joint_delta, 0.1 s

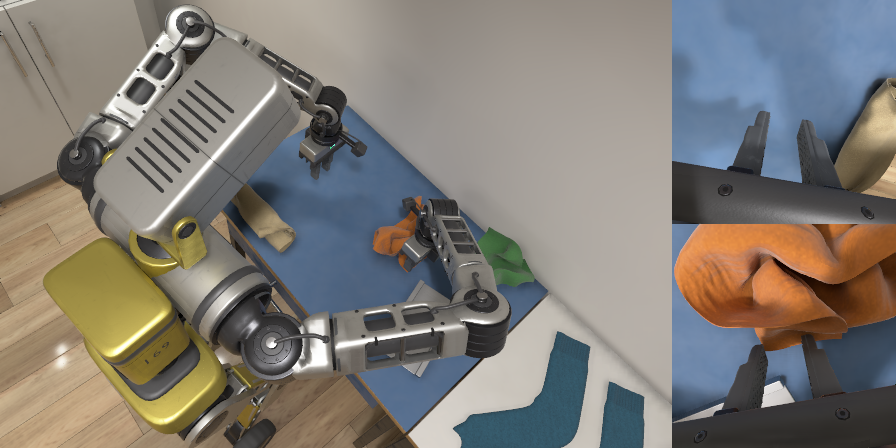R joints 101 42 -122 91 -82 65 -40, 482 -241 828, 0 0 -100, 100 -9 0, 33. L joints 110 18 -117 90 -71 71 -26, 461 59 912, 0 0 -100, -100 0 0, 28. Torso joints 367. Base. Camera -84 -361 1789, 45 28 -85, 67 -73 11

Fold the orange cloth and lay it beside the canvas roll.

R487491500487497492495500 B500500500
